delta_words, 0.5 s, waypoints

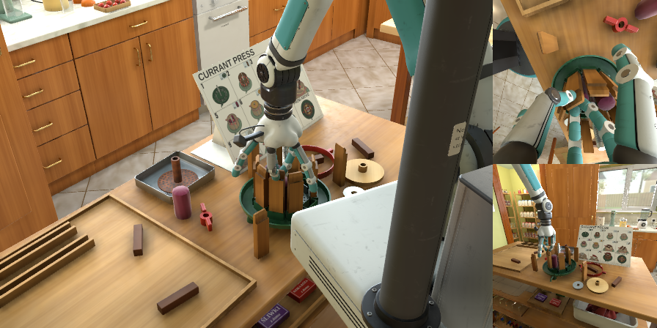R 50 684 976, -1 100 0, 34 1 94, 5, tips 0 -10 146, 89 -29 145, 6 8 146, -6 8 146, -90 -29 145. Base. Camera 847, -2 56 83, 100 3 0

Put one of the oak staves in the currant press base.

R down 10 close 5t500516490i499500500m492487491r507489492l500500500 B500500500
